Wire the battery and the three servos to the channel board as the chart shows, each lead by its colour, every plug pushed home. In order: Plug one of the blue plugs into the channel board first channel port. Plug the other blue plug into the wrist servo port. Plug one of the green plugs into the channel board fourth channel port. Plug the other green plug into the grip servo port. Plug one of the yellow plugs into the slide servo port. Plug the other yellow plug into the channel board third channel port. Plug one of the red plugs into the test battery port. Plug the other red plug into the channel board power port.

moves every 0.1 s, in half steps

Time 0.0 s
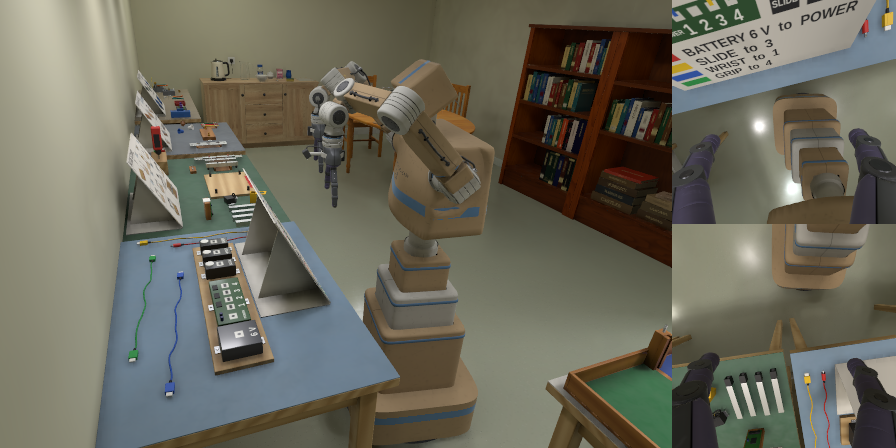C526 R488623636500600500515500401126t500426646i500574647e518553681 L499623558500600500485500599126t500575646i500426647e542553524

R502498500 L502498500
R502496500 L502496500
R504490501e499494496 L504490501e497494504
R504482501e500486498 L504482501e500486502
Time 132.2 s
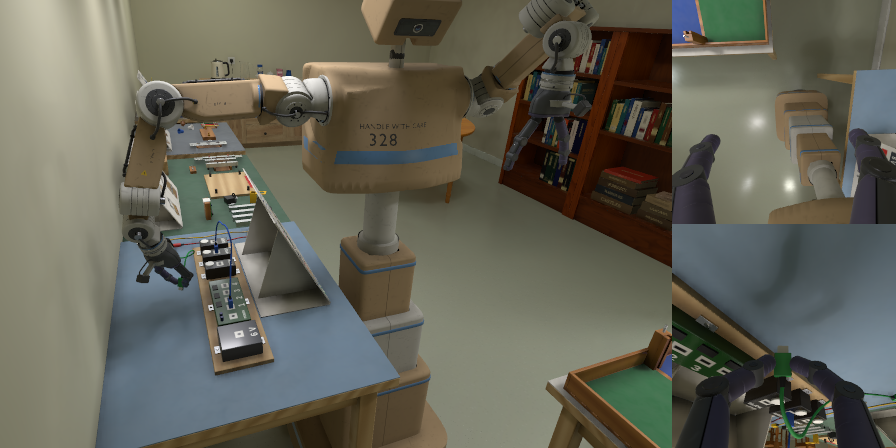C526 R404663493516589542407500536013t500484646i500513646e408548486 L607567470500600500406500465126t500575646i500426647e630497520

R517504550528518490500t500506498i500491497
R519506555528520490500t500507497i500490496
R521512560526522489500t500509497i500488495
R524518564524522488500t500510496i500486494
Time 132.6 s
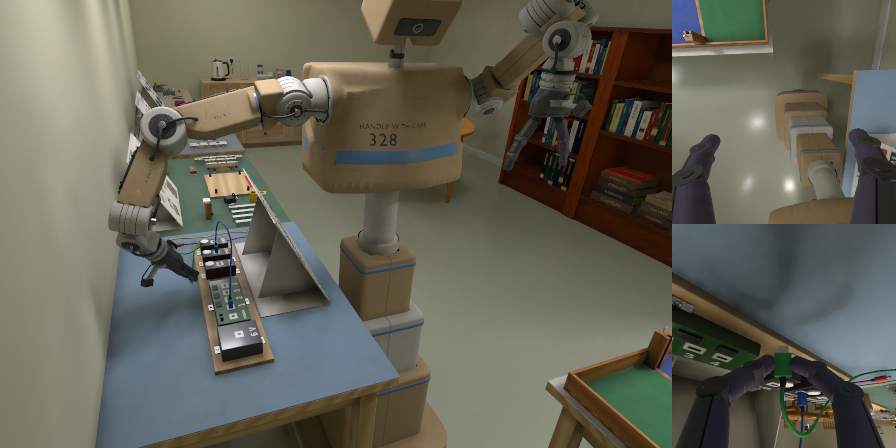C526 R407665503531578554413500549013t500484646i500513646e407563490 L607566470500600500406500465126t500575646i500426647e630497520

R523518555520518488500t500511495i500484493e524576499
R519514538514512493500t500507498i500490497
R510506519508506497500t500506498i500492497
hold
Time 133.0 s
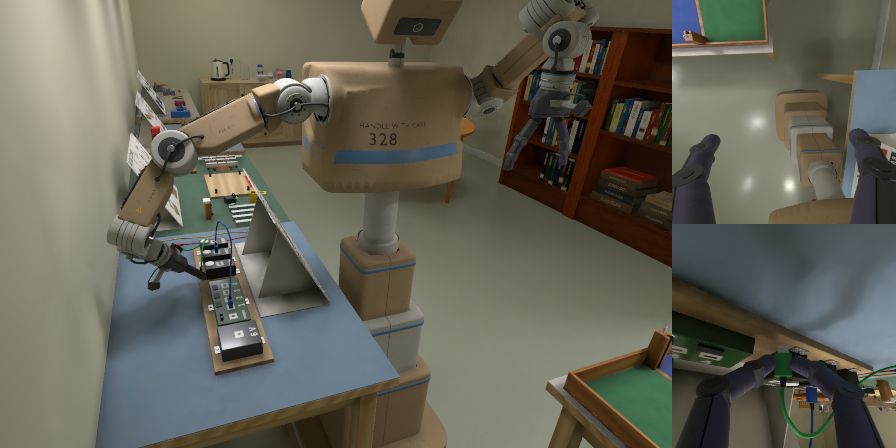C526 R410668509539572558417500556013t500484646i500514646e412575489 L607567470500600500406500465126t500575646i500426647e630497520

hold
hold
hold
hold
R502494505
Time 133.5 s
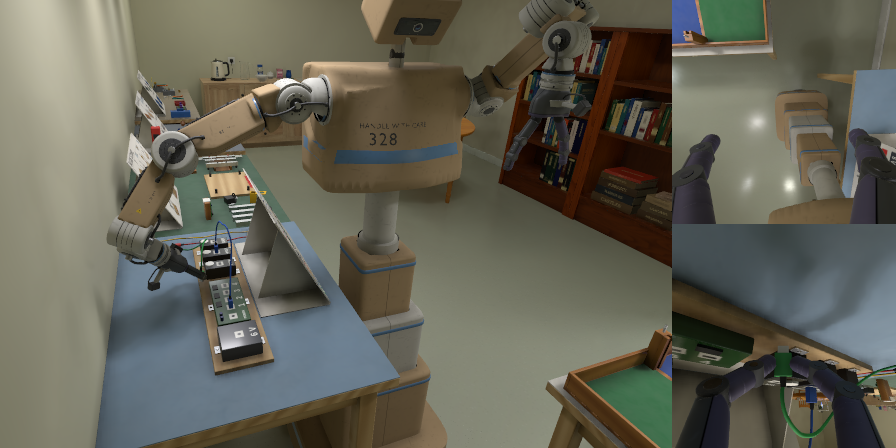C526 R410668509539572558417500556013t500484646i500514646e412576489 L607567470500600500406500465126t500575646i500426647e630497520

hold
hold
hold
R507496509t500505498i500493497
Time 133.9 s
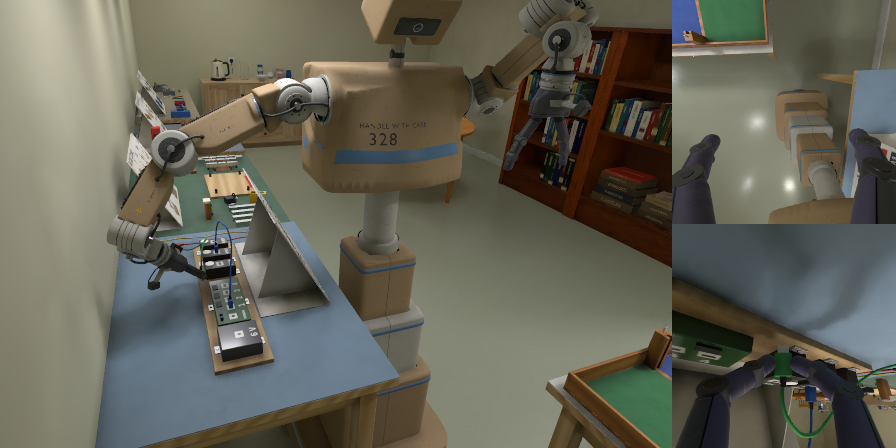C526 R410668510539572558417500556013t500484646i500514646e412575489 L607567470500600500406500465126t500575646i500426647e630497520

R514496514t500504499i500494498e486478507
R513496516t500503499i500495498
R512496513
R507494509i500496499
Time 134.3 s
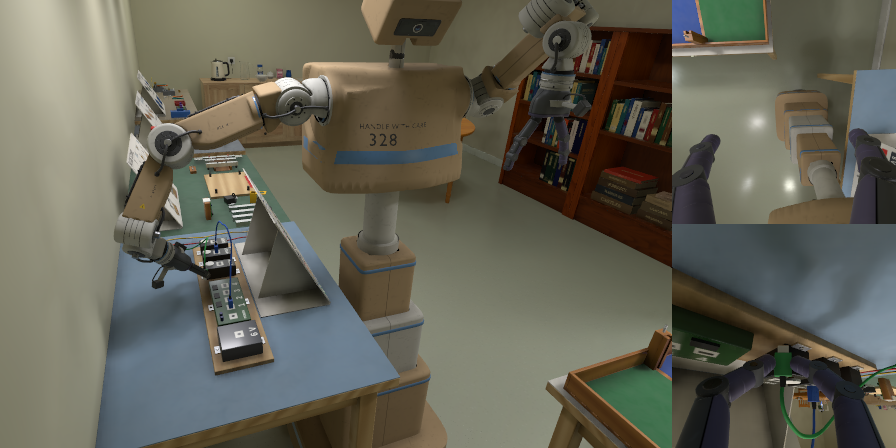C526 R412668512539572558417500556014t500483646i500514646e409571491 L607567470500600500406500465126t500575646i500426647e630497520

R505492509
R504492510
R506494511i500494498
Ri500495498
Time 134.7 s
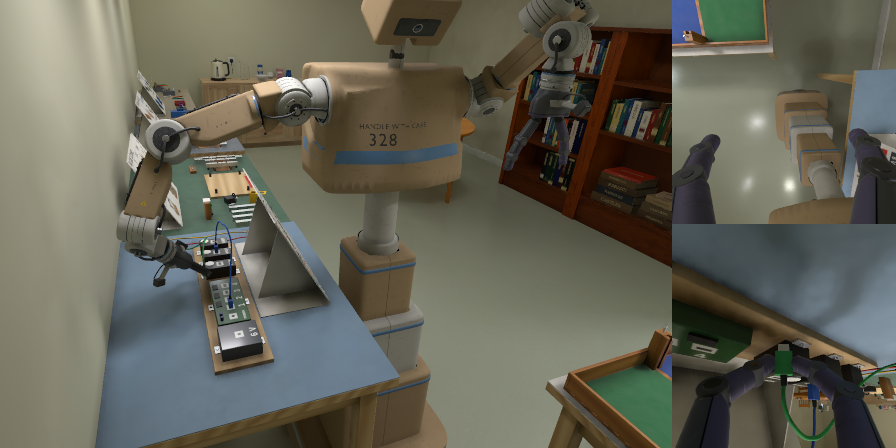C526 R413667513539572558417500556013t500484646i500514646e408569492 L607567470500600500406500465126t500575646i500426647e630497520

hold
hold
hold
Rt500506498i500492497
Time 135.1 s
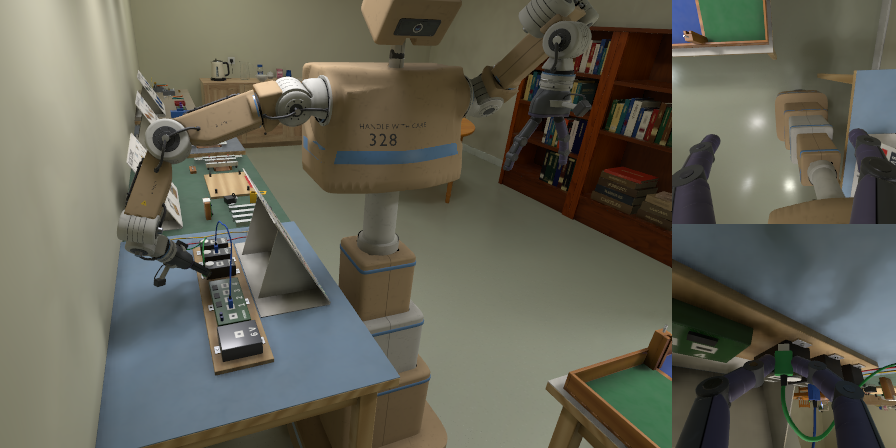C526 R413667513539572558417500556012t500484646i500513646e408569492 L607567470500600500406500465126t500575646i500426647e630497520

Rt500507497i500490496
hold
R500494500i500490496
R501482487500506500500
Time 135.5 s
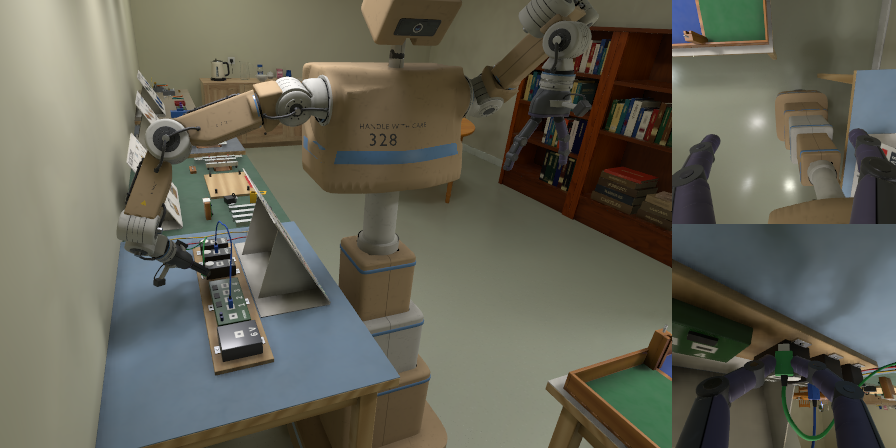C526 R413667512539572558417500556011t500485645i500512646e408569491 L607567470500600500406500465126t500575646i500426647e630497520

R502472473500514500500
R507470471499524502500
R515474478501532503500
R520480487502534501500t500507498i500488496
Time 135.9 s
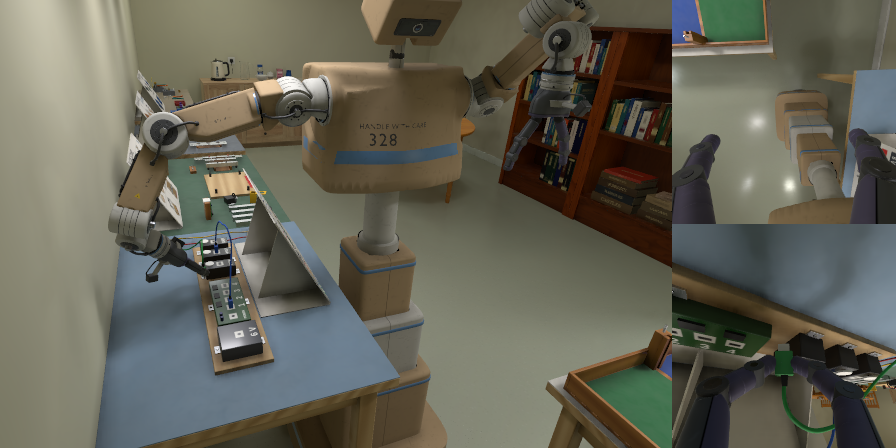C526 R414662506548572551428498570011t500485645i500512646e408565491 L607567470500600500406500465126t500575646i500426647e630497520

R523488486502536501500
R527494487501536503500t500506498i500490496e491462505
R535500488499536502500t500507498e493450495
R546502493500536500500t500509497i500487495
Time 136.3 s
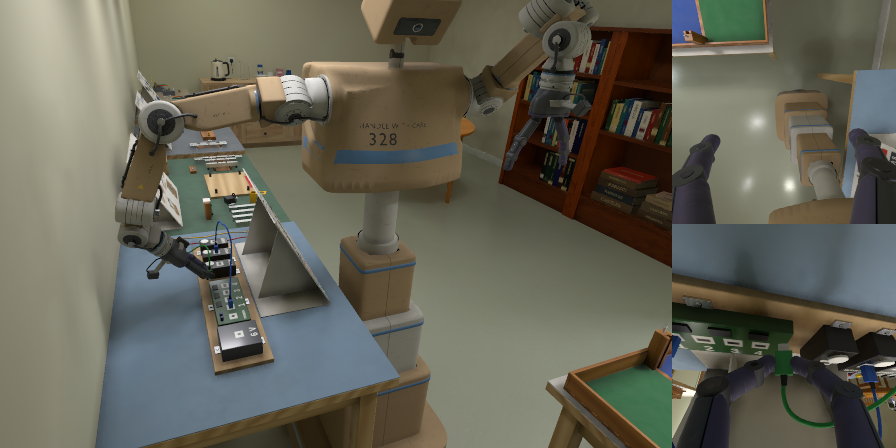C526 R420662503558572539448496585011t500485646i500512646e406558491 L607566470500600500406500465126t500575646i500426647e630497520

R552506495500536500500t500511496i500485493
R546506497500530500500t500512495i500482492
R534502496500524500500t500513494i500480490
R520500499t500515493i500478488
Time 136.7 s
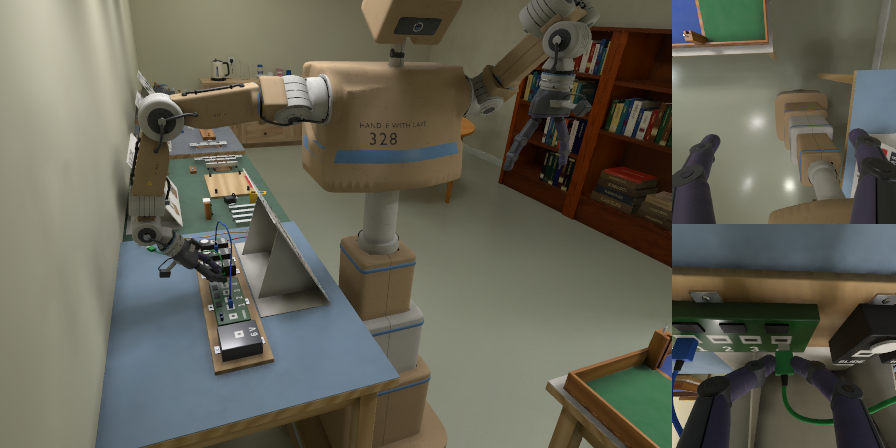C526 R428663501564571528465495593010t500486645i500512646e406555490 L607567470500600500406500465126t500575646i500426647e630497520

Rt500513494i500480490
Rt500508497i500488495
Rt500506498i500490496
hold
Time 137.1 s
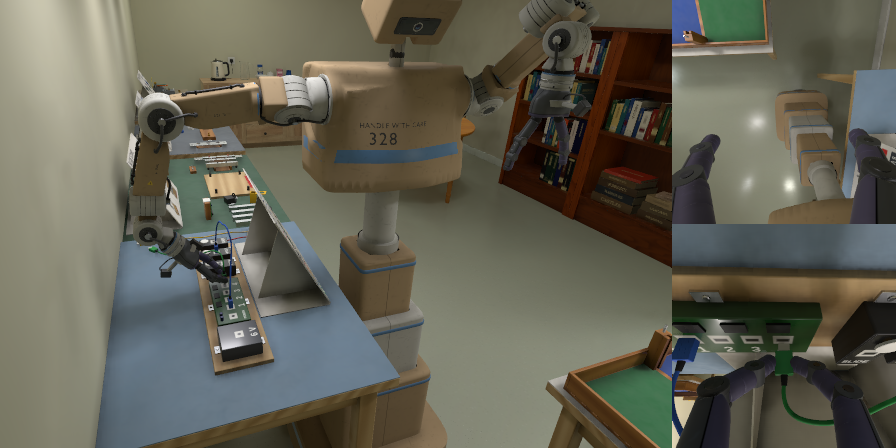C526 R429663501564571527465495594011t500485646i500512646e406555490 L607567470500600500406500465126t500575646i500426647e630497520

R501496503
hold
R502498501
R502500501
hold
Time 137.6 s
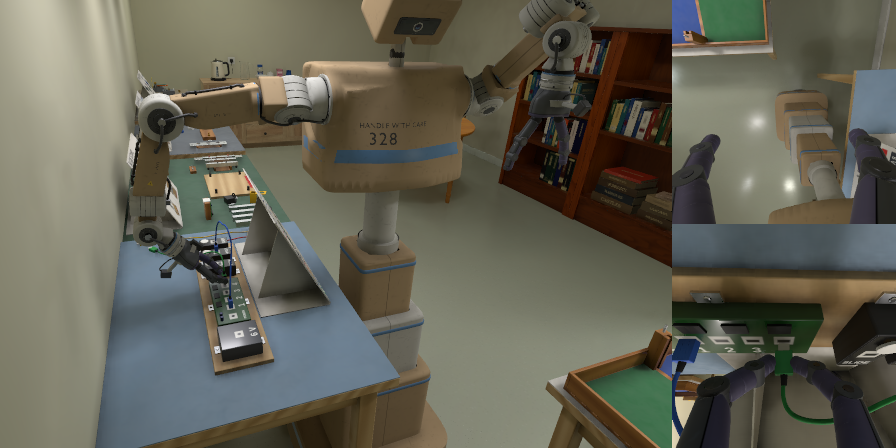C526 R429664501564571527465496594011t500485646i500512646e406555491 L607567470500600500406500465126t500575646i500426647e630497520

R500498504
hold
hold
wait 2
R502498501
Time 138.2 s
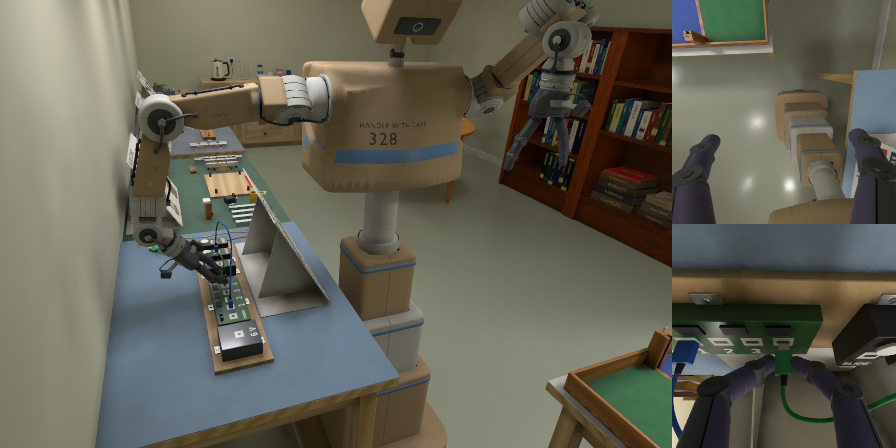C526 R429664501564571527465495594011t500485646i500512646e406555491 L607567470500600500406500465126t500575646i500426647e630497520

R502500501
R501500503
R501500503
R503502503
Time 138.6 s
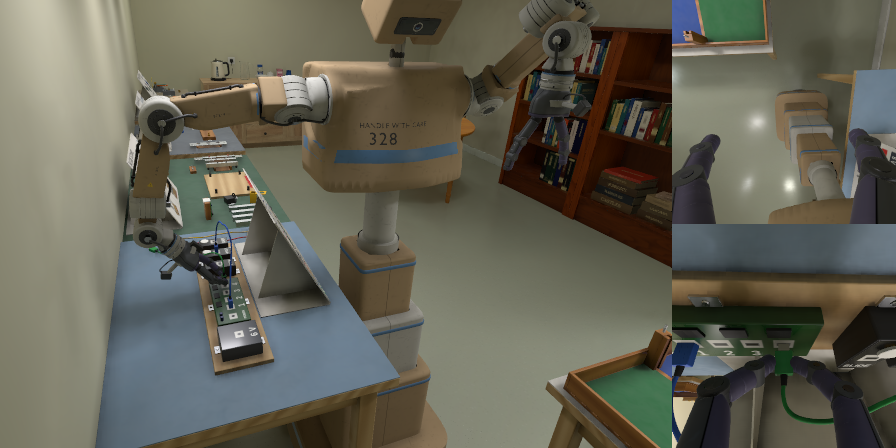C526 R429665501564571527465496594011t500485646i500512646e406556492 L607567470500600500406500465126t500575646i500426647e630497520

R503504503
hold
Rt500509497i500488495
Rt500510496i500485494
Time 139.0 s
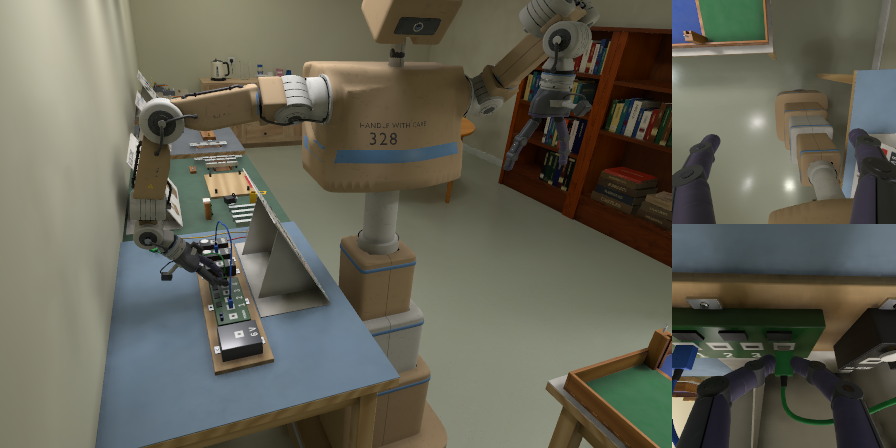C526 R429665501565571527465496594010t500485646i500512646e406557493 L607567470500600500406500465126t500575646i500426647e630497520

Rt500512495i500483492
Rt500515493i500478489
R501500503t500517492i500476487
R501502503
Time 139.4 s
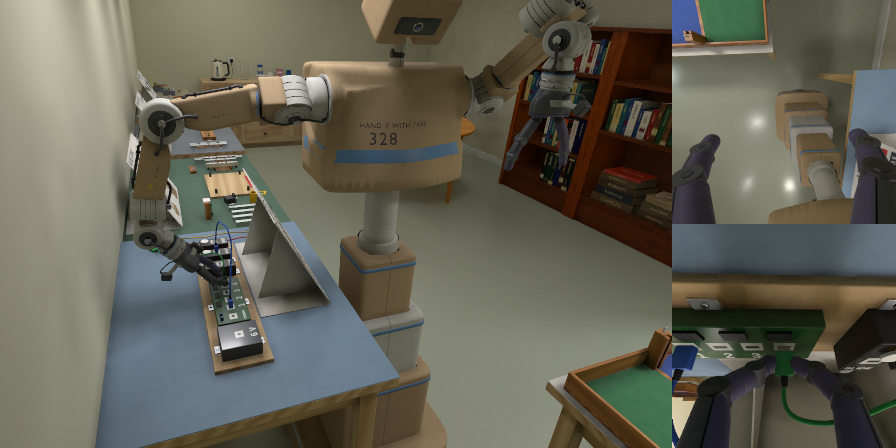C526 R429666501564571527465495594009t500486645i500512645e406557493 L607567470500600500406500465126t500575646i500426647e630497520

R501504503
R500506504i500476488
R500506504
R501506503
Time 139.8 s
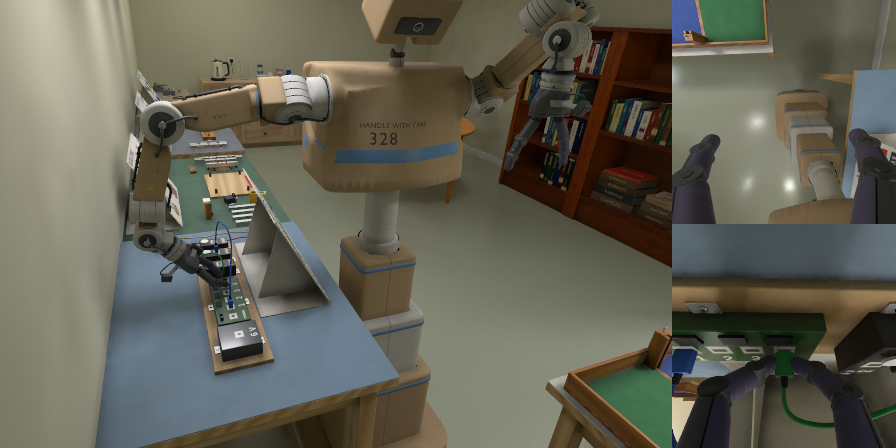C526 R429667501565571527465496594009t500486645i500512645e405559494 L607567470500600500406500465126t500575646i500426647e630497520

R501506503
R500506504
R500506504499500502500
hold
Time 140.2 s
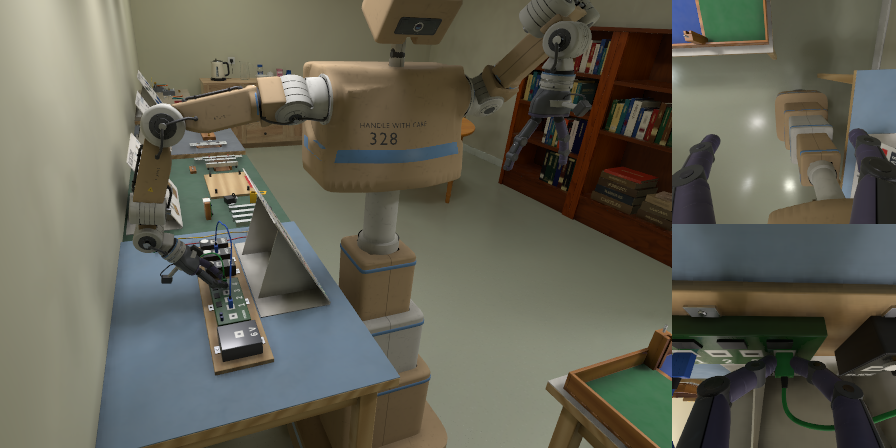C526 R429667501565571527465496594009t500486645i500512645e405560494 L607567470500600500406500465126t500575646i500426647e630497520

hold
hold
R501500503
R501496503
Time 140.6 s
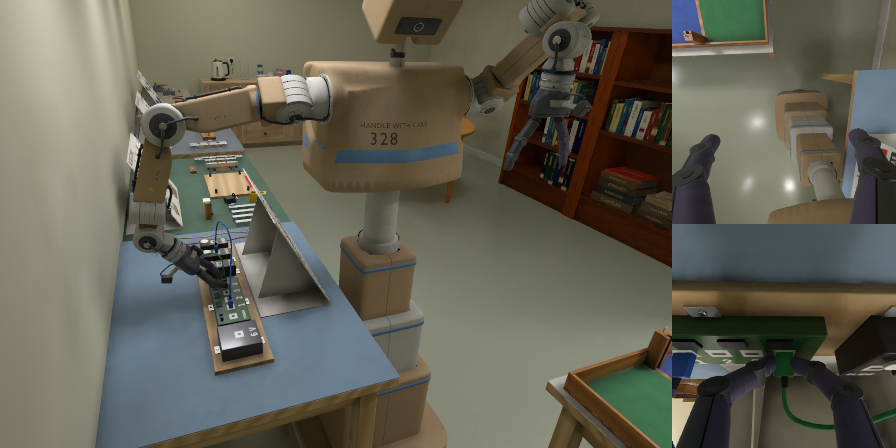C526 R429667501564571527465495594009t500486645i500512645e405560494 L607567470500600500406500465126t500575646i500426647e630497520

R499494502
R499492504
hold
hold
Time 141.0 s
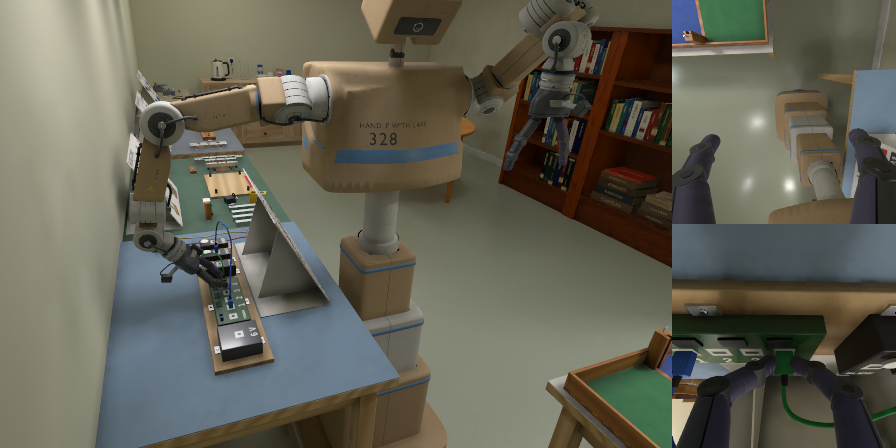C526 R429667501564572527465495594009t500486645i500512646e405559494 L607567470500600500406500465126t500575646i500426647e630497520

hold
Rt500512495i500481491
Rt500504499i500493498
Rt500499500i500501500
Rt500497500i500503500
Rt500496499i500505499
Rt500494500i500508500
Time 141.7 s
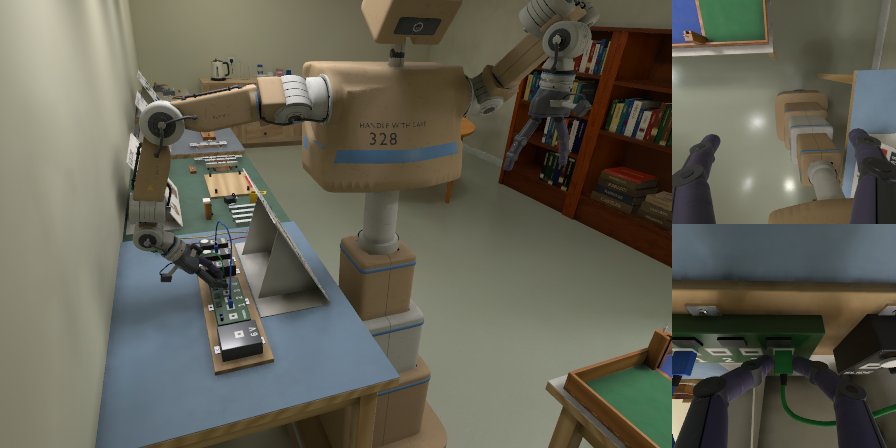C526 R428667501564572527465495594017t500481645i500515646e405559493 L607566470500600500406500465126t500575646i500426647e630497520

hold
Rt500498501
R497492501
R479474494
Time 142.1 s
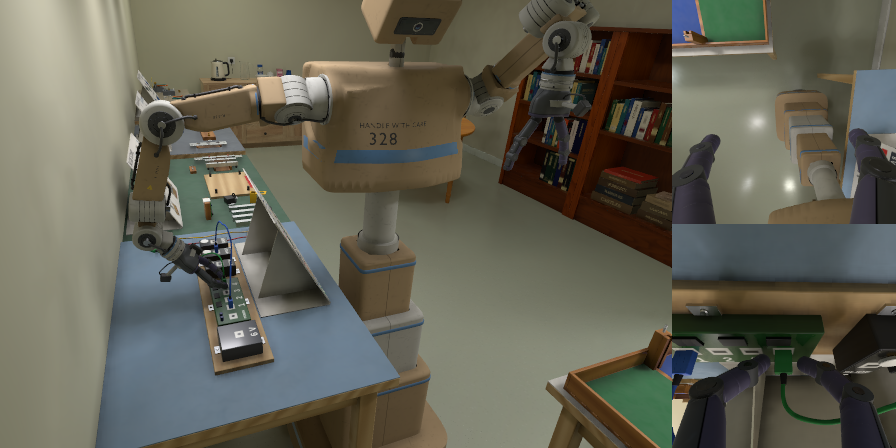C526 R428666500564572527465495594026t500478646i500521646e405558493 L607567470500600500406500465126t500575646i500426647e630497520

R458456485497500501500
R447442481497500503500
R447436481493500506500
R455430482490504513500e513444468 Le496502499
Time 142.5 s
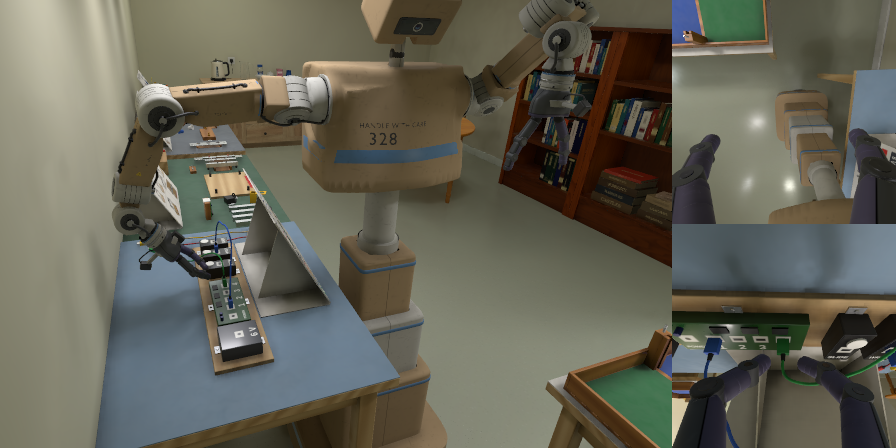C526 R417655496561575526465497594026t500478646i500521646e407551486 L607567470500600500406500465126t500575646i500426647e630497520

R464426483488508519500
R474432485488514523500
R480440490490518526500
R488452493489520528500
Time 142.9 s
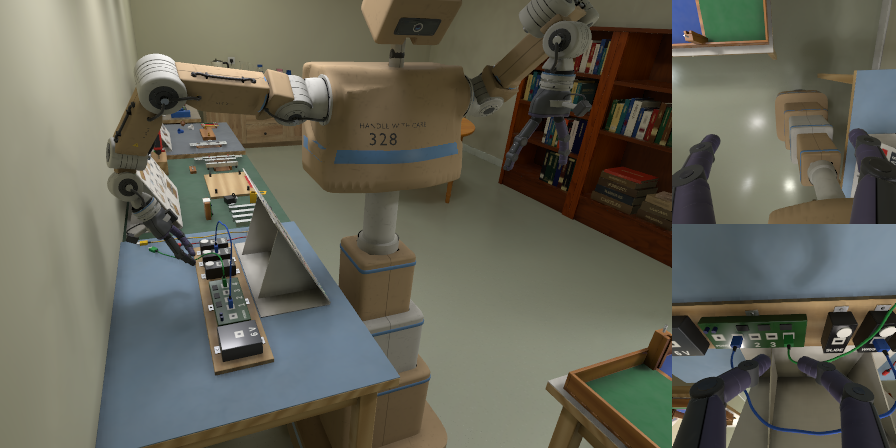C526 R411643493548586514475498597026t500478646i500521646e412536480 L607567470500600500406500465126t500575646i500426647e630497520

R491460494489520528500
R497466497493518529500
R500470500493518527500
R501476503495516524500
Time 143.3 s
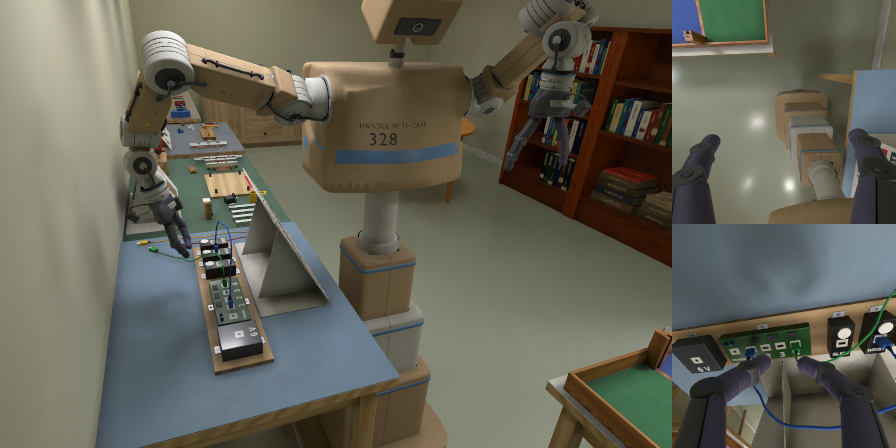C526 R410637491531595504488500599026t500478646i500521646e418526475 L607567470500600500406500465126t500575646i500426647e630497520

R501484503498512516500
hold
hold
R500498504500500500500
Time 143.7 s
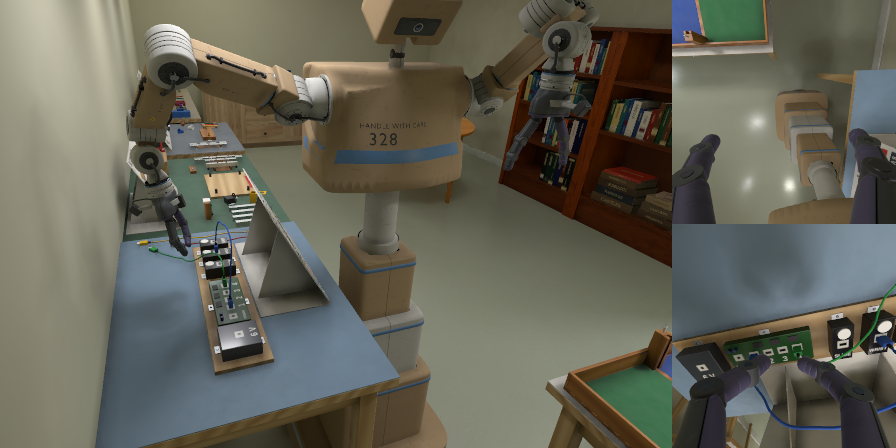C526 R410636491526596503491500600026t500478646i500521646e420523474 L607567470500600500406500465126t500575646i500426647e630497520

hold
R503496503
hold
B500500490
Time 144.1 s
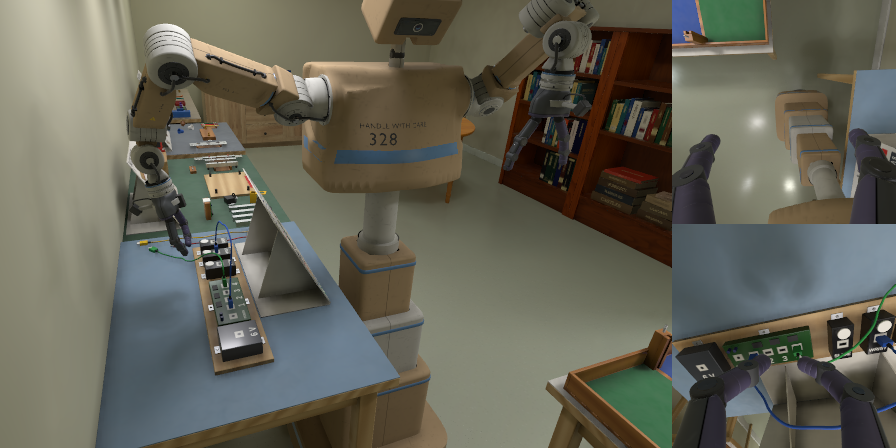C526 R410636491526596503492500600026t500478646i500521646e421523474 L607567470500600500406500465126t500575646i500426647e630497520

B500500473
B500500455
B500500443
B500500437
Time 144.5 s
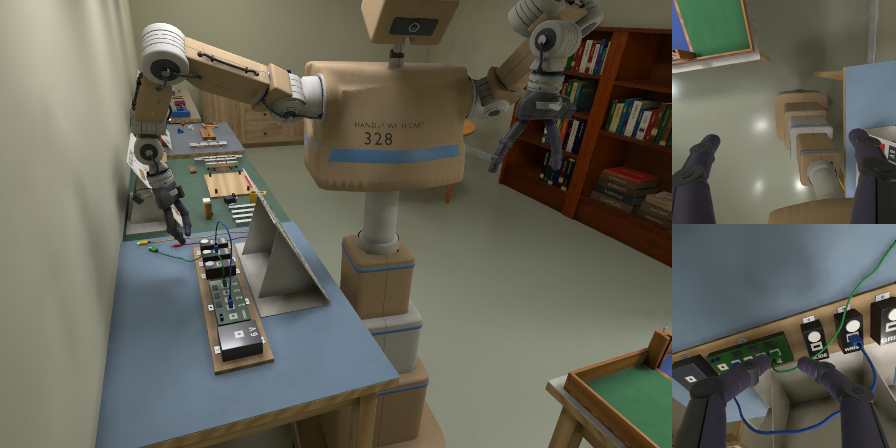C526 R403636509526596499505499600026t500478646i500521646e413523487 L596566461500600500403500478126t500575646i500426647e626497510

B500500438
B500500446
B500500462
B500500480
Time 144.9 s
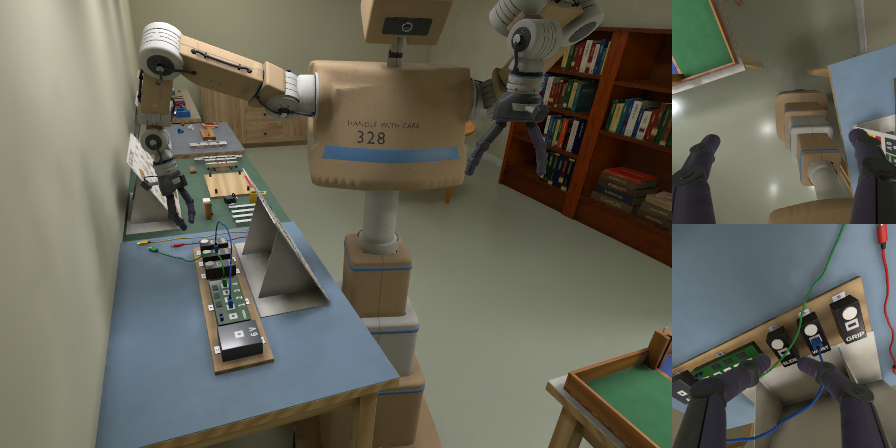C526 R400636527526596495518500598026t500478646i500521646e406523506 L584566454500600500400500491126t500575646i500426647e620497497

hold
hold
hold
hold
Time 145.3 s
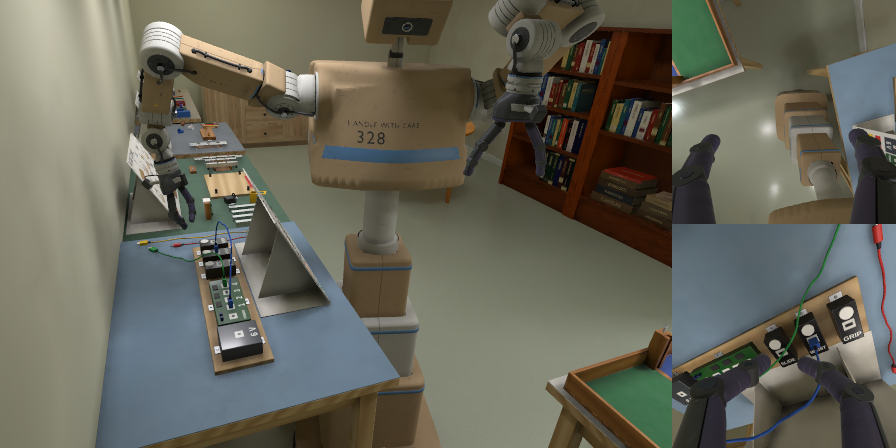C526 R400636528526596495519500598026t500478646i500521646e405523508 L584567454500600500400500491126t500575646i500426647e620497496

L502498504
R502506502e498496518 L502508504e494510499
R502520502e496498536 L504522502e496524498
R504534502e495510544 L504536504e496538498
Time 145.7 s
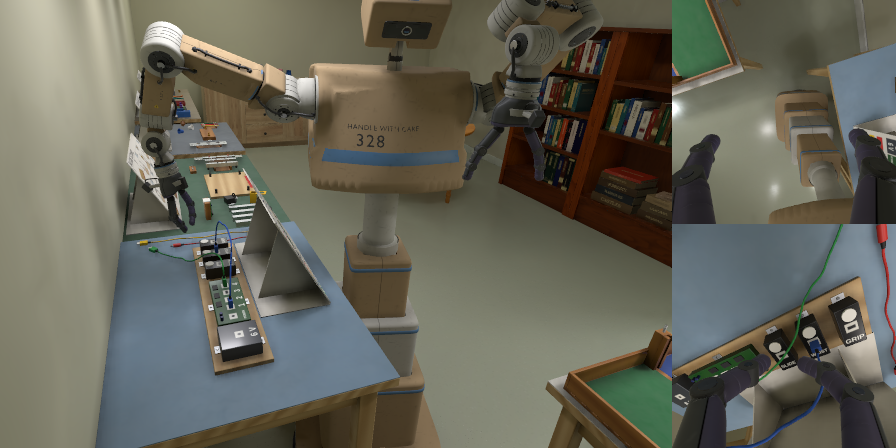C526 R400639527526596495519500598026t500478646i500521646e405522511 L584570454500600500400500491126t500575646i500426647e620499496

R502536502e498518540 L502536504e494540497
R502526502e498514534 L502528502e494532499
R502510502e499502528 L502512502
R502500502
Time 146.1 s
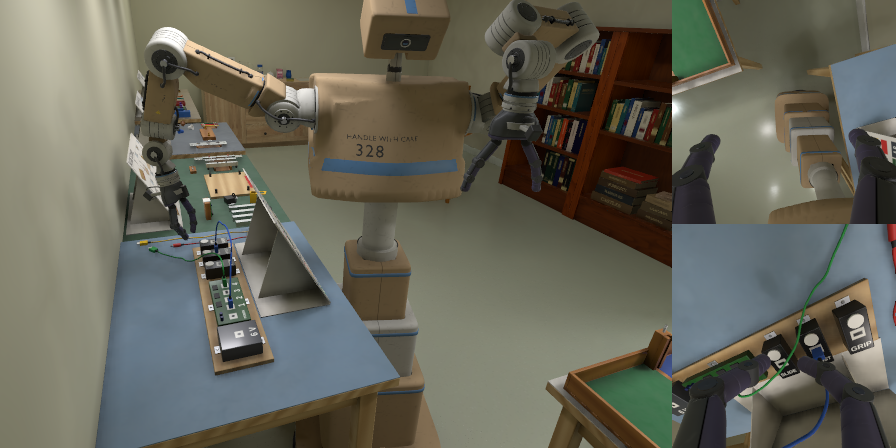C526 R400644527526596495519500598026t500478646i500521646e405525519 L584575454500600500400500491126t500575646i500426647e620505496

hold
hold
R500498502500500502500
R493502505503506512500
R487504511505512525500
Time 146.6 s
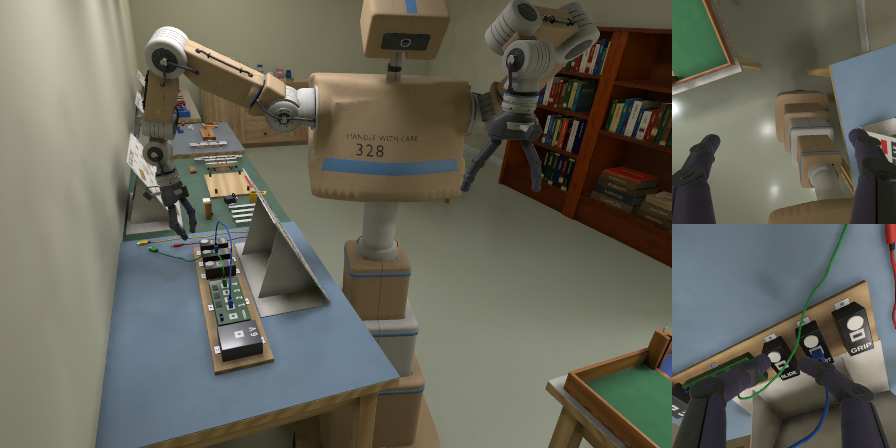C526 R399644528523597496520499598026t500478646i500521646e405524519 L584575454500600500400500491126t500575646i500426647e620505496

R484504514507516531500
R482504514507516531500
R480508516509516531500
R480510518511514531500
